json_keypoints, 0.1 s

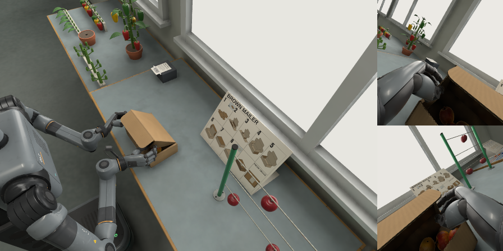R 507 -56 924, 85 46 -27, 51 -84 19, 15, tips 17 39 122, 26 75 125, 6 65 125, -14 62 121. L 499 143 920, 88 -40 -27, -45 -87 -18, 3, tips 17 -47 120, 25 -68 124, 6 -64 125, -14 -61 121. Base. Camera 321 -651 1895, 34 50 -80, 84 -54 2
{"right": {"points": [405.0, -111.2, 956.5, 497.6, -41.5, 920.9, 515.5, -70.6, 927.4], "thumb": [17.4, 38.5, 122.2], "index": [26.0, 74.6, 125.3], "middle": [5.6, 64.9, 124.7], "ring": [-13.9, 62.3, 121.2]}, "left": {"points": [393.6, 191.3, 952.5, 493.6, 133.5, 918.1, 503.8, 153.1, 922.2], "thumb": [17.0, -46.7, 120.1], "index": [25.4, -67.7, 124.0], "middle": [5.6, -63.8, 124.8], "ring": [-13.8, -61.1, 121.2]}, "base": [0.0, 0.0, 0.000]}

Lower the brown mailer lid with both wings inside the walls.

{"right": {"points": [406.5, -111.1, 956.1, 488.7, -25.3, 916.6, 526.3, -85.1, 930.1], "thumb": [16.8, 11.3, 123.3], "index": [27.1, 88.3, 124.2], "middle": [5.6, 78.7, 124.7], "ring": [-15.0, 76.2, 121.2]}, "left": {"points": [394.8, 190.2, 951.8, 493.9, 131.5, 916.6, 503.4, 148.7, 920.3], "thumb": [21.2, -70.9, 105.8], "index": [23.7, -47.7, 117.3], "middle": [5.6, -48.2, 118.1], "ring": [-14.0, -61.2, 121.2]}, "base": [0.0, 0.0, -0.001]}
